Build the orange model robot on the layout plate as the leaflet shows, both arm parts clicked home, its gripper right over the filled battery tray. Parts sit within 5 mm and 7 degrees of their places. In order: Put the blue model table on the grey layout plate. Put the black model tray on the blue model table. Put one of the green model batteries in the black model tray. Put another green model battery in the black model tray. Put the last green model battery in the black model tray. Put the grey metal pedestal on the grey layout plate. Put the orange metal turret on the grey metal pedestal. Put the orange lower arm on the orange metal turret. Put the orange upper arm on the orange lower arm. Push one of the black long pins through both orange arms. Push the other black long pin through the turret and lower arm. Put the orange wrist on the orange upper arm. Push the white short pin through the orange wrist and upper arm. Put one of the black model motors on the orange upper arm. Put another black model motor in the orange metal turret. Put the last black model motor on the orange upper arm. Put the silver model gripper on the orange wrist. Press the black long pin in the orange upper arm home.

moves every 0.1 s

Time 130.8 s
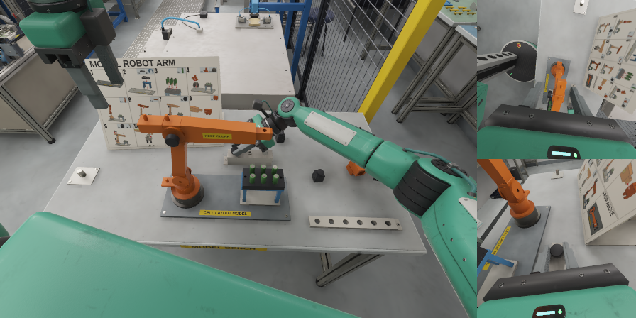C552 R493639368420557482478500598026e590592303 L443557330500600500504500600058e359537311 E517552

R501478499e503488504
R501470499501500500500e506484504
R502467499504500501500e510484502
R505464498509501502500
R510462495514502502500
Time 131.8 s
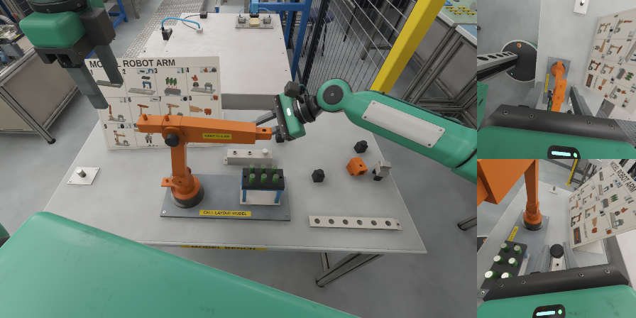C552 R508606356419558510481458589026e621576291 L442557330500600500504500600058e359537311 E517552

R522482454518498498500
R513488451518498498500
R504495450518497498500e525491473
R494501451518496497500
R486506453518496496500 L500499499
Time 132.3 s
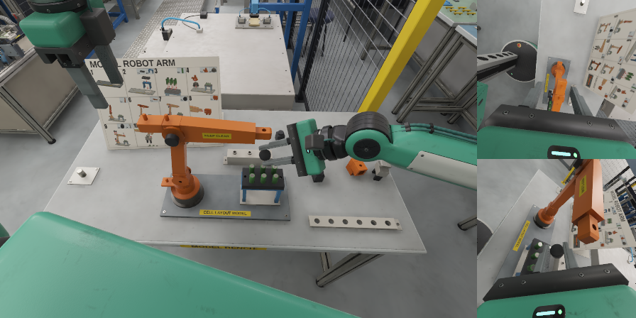C552 R511603331421556526475432569026e637570276 L442557330500600500504500600058e359538311 E517552

R477510457518496496500
R471513462518497496500
R465515469518497496500
R462516475518498496500
R458518481518498495500
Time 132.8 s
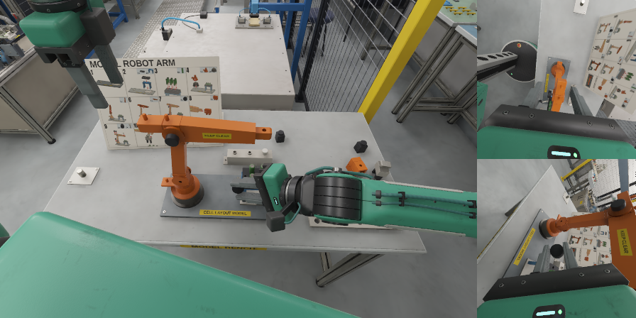C552 R493611314424551540465416542026e629587279 L442557330500600500504500600058e359538311 E517552

R455519486519499495500
R453519491518499495500
R452519494518500494500
R452520496517500494500
R455520498515500494500
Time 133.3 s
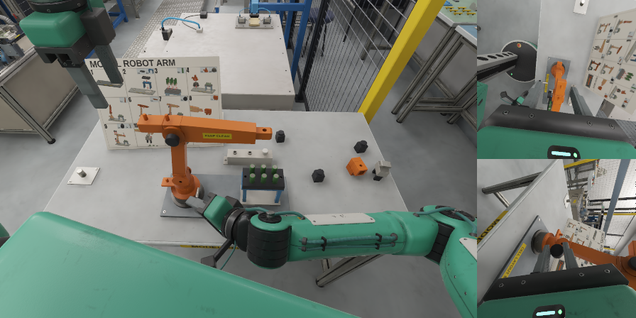C552 R468622310428544554456411514026e601610287 L442557330500600500504500600058e359538311 E517552

R463518501513501494500
R471514504510501495500
R482509507506500497500
R491504508503500499500
R498501507
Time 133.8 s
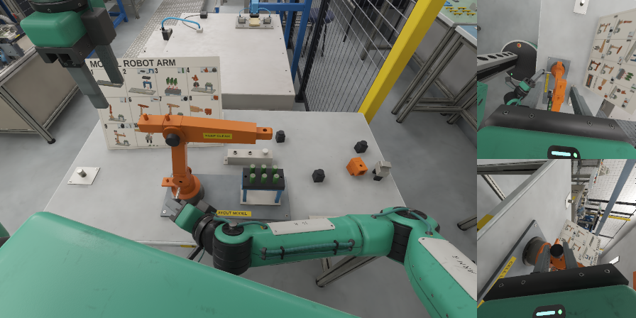C552 R456628314431541560451413503026e586617290 L443557330500600500504500600058e360538311 E517552

R500499504501500500500
hold
R500499500
hold
hold
hold
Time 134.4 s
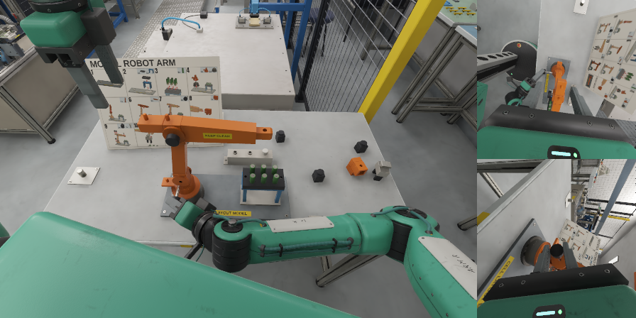C552 R456628315431541560450413502026e586616290 L443557330500600500504500600058e359538311 E517552

R502499503
R502499507
R502499508
R501499507
R501499507
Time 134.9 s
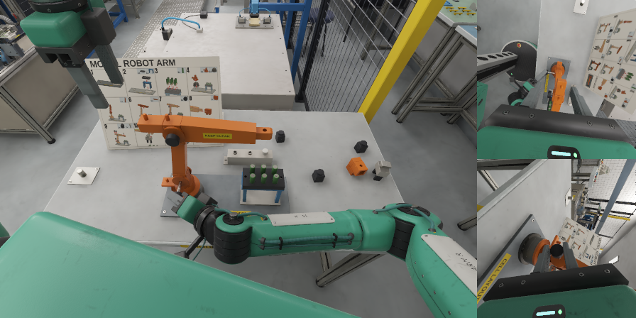C552 R456628319431541560450413502026e586615291 L443557330500600500504500600058e359538311 E517552

R501499506
R501499504501500500500
R501499502
hold
hold
hold
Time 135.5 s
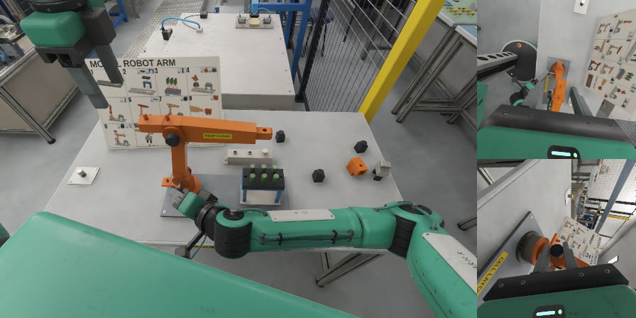C552 R457628321431541560450413502026e587614291 L443557330500600500504500600058e359538311 E517552

R501500504
R501500508
R501499510
R501499510
R501499509
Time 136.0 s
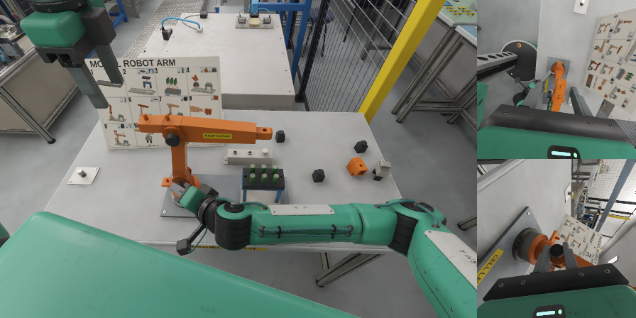C552 R457628325431540560450413502026e587612293 L443557330500600500504500600058e359538311 E517552

R501498508
R501498506
R501499503
R501499501
hold
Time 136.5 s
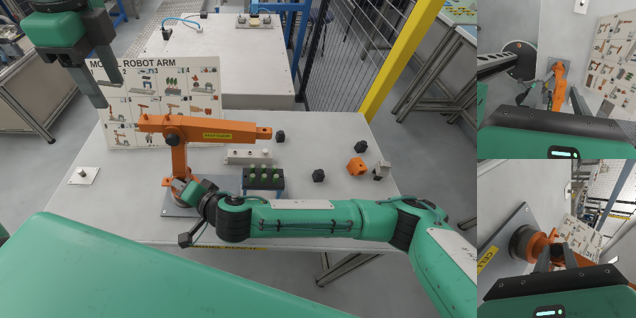C552 R457628328431541560450413502026e587611294 L443557330500600500504500600058e359538311 E517552

hold
R501499501500501500515
R501499501500501500514
hold
hold
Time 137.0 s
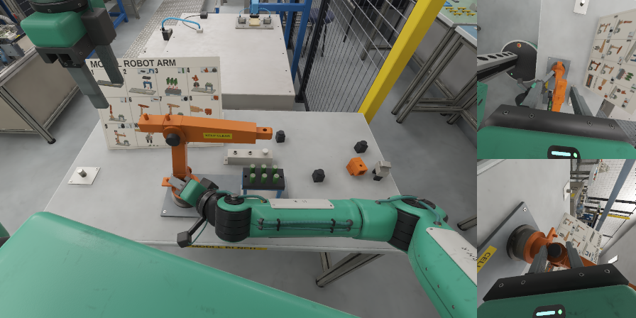C552 R457627328431540560451413502039e587611294 L443557331500600500504500600058e359538311 E517552

R505501498
R511498493
R522493486499500498500
R533488479497499495500
R543489478495499491514
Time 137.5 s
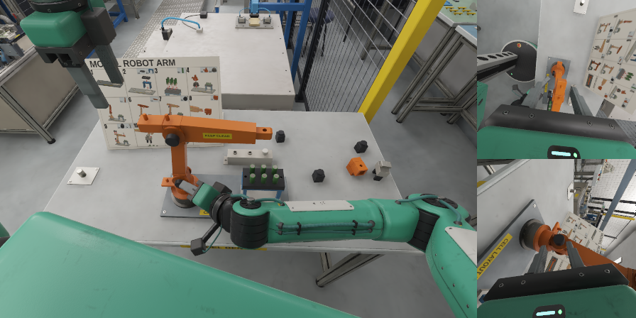C552 R467624322433546559446416504044e595608293 L443557330500600500504500600058e359538311 E517552

R549492482494499489500
R553495486493499488500
R555497488492498487500
R557498490492498487500
R558500494492497486500
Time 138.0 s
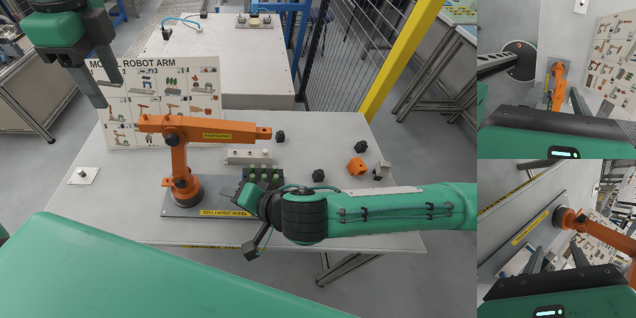C552 R496622316444566550429431513054e617587290 L442557330500600500504500600058e359538311 E517552

R559500497491497486500
R558500500491497486500
R557500502491496485500
R557499505491494485500
R557499510491493485500
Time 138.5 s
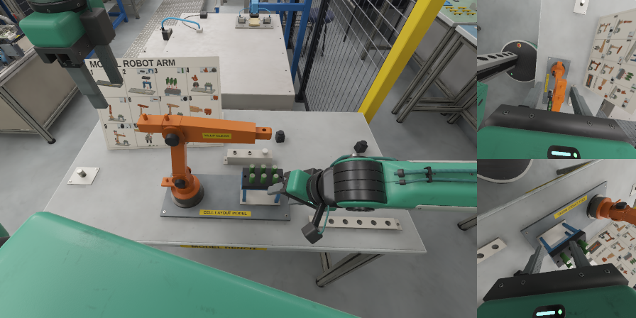C552 R526623317461586534413454515054e635561280 L442557330500600500504500600058e359538311 E517552

R557499514491493486500
R554501519492493486500
R551503524493492487500
R549504527493492489500
R549505528494492490500
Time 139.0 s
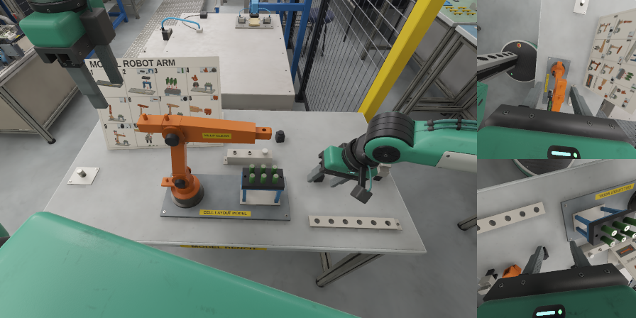C552 R553624330478596517403476507054e641548271 L442557330500600500504500600058e359538311 E517552

R548506528495493490500
R546508527495493491500e497497504
R544510528496493492500e495498507
R544511530496493492500e494501509
R543512530496493493500e492505512
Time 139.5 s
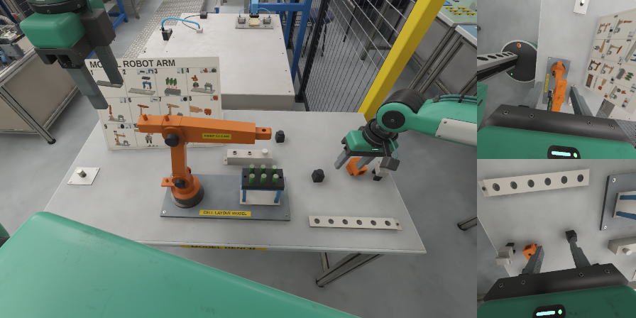C552 R578630345491599506400491495054e640548273 L442557330500600500504500600058e359538311 E517552

R542514528496493493500e491507513
R537514525497494494500e490507514
R530512520498495495500
R522510515499496496500
R513510508499497497500
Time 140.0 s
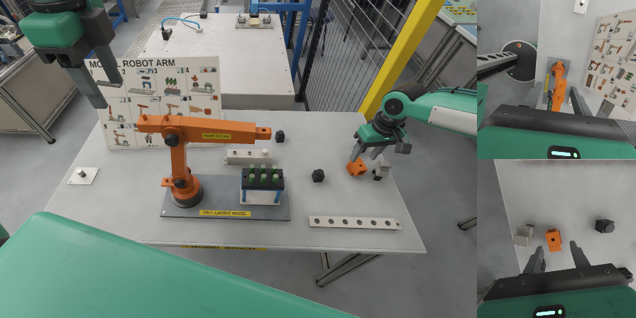C552 R594636357499600500401499486054e636551278 L442557330500600500504500600058e359538311 E517552

R506509503
R502506500
R501503499
hold
R500500499
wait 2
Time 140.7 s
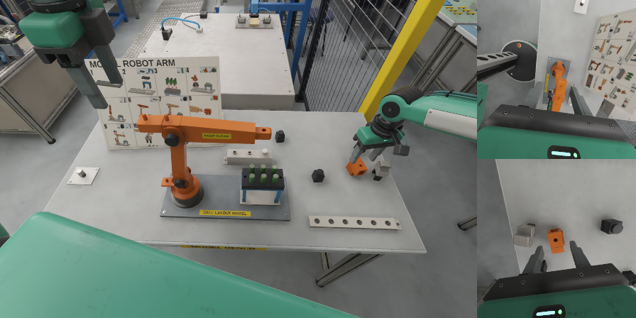C552 R595639357500600500401500485054e635552279 L442557330500600500504500600058e359538311 E517552

hold
R500506499500499500500
R500513500
R500517500
R500517500
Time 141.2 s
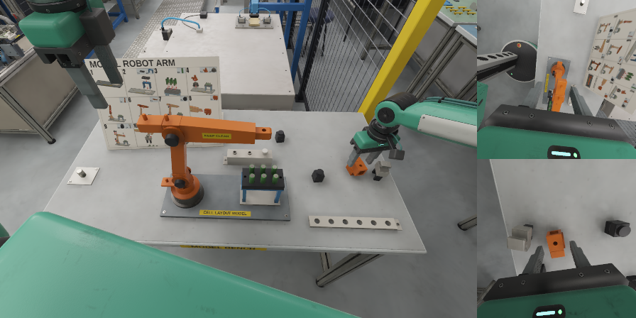C552 R594645358500600499401500484054e635555280 L442557330500600500504500600058e359538311 E517552

R500514500
R501511499e497504503
R501507498
R500503499
hold
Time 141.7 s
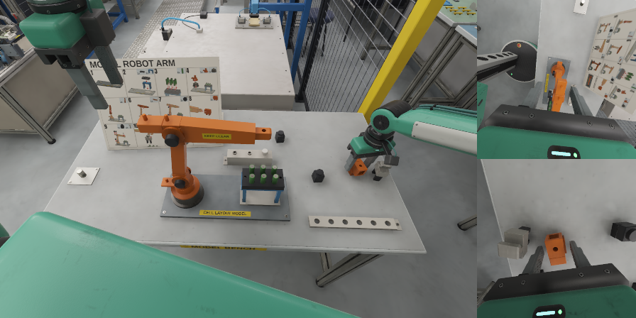C552 R595650358500600500401500484054e634558281 L442557330500600500504500600058e359538311 E517552

hold
R500499499500499500460
R500499499500499500460
R500499499500500500460
R500499499500500501471
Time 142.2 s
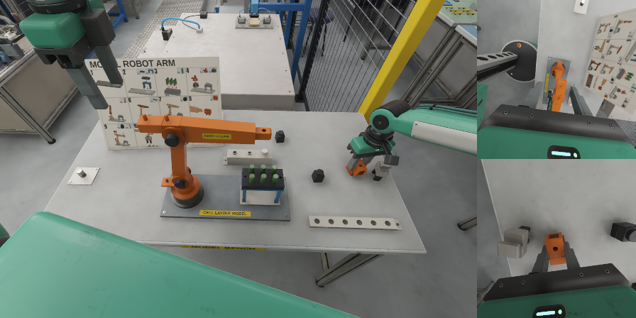C552 R595650358500600499401500483029e633558281 L442557330500600500504500600058e359538311 E517552

hold
hold
hold
R500493499501502499500
R500488498501505499500
